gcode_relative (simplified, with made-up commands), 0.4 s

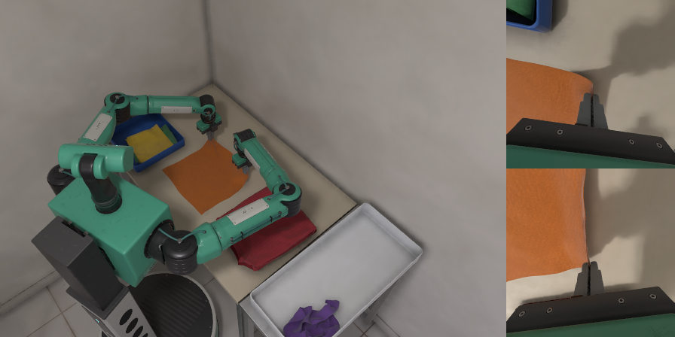R 641 -114 72, -1 0 -100, 93 -37 0, 2. L 722 136 71, 0 0 -100, 95 -30 0, 2. Base. Camera -300 -748 1543, 52 33 -79, 53 -85 0

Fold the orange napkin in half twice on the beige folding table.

T1 G91 G1 X-24.1 Y8.7 Z34.0 A-0.1 B0.1 C2.4 S1.0
T2 G91 G1 X-22.3 Y8.6 Z34.0 A0.0 B0.0 C0.0 S1.3
